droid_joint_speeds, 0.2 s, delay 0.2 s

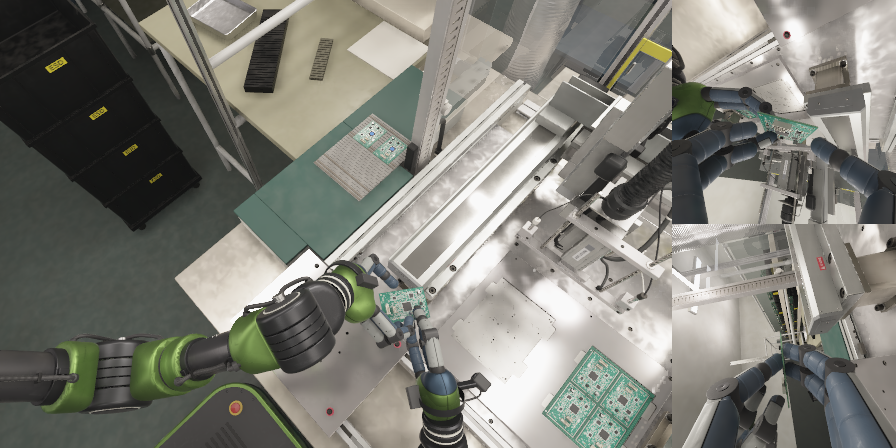R joints 15 7 80 133 -74 78, 623 -151 172, 57 82 0, -7 5 -100, 0, tips 0 -8 144, 12 6 146, -12 6 146. L joints -37 22 103 -36 -87 -80, 616 -118 186, 50 -47 -73, 57 81 -13, 52, tips 0 35 133, 12 -34 134, -12 -34 134. Torso joints 716. Camera 455 -186 829, 26 35 -90, 71 -70 -6

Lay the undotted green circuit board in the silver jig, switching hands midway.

[0.19, 0.32, -0.24, -0.42, 0.10, 0.22, 1.00, 0.000, 0.000, 0.000, 0.000, 0.000, 0.000, 0.000, 0.000, 0.000, 0.13, -0.09, 0.50, 0.07, -0.28, -0.31, 0.58, 0.000, 0.000, 0.000, 0.000, 0.000, 0.000, 0.000, 0.000, 0.000, 0.000]
